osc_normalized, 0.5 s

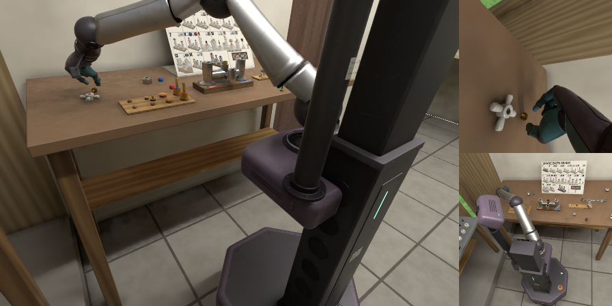R 657 426 878, 46 -39 -80, 68 73 3, 15, tips 15 25 124, 15 67 126, 6 44 74, -10 40 66, -22 39 60. Base. Camera -298 524 1151, 69 -50 -53, -56 -83 5

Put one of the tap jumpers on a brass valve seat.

[0.024, -0.021, -0.126, -0.159, -0.182, 0.131, 0.69, 0.000, 0.000, 0.000, 0.000, 0.000, 0.000, 0.000, 0.000, 0.000, 0.000, 0.000, 0.000, 0.000, 0.000, 0.000, 0.000, 0.000, 0.000]
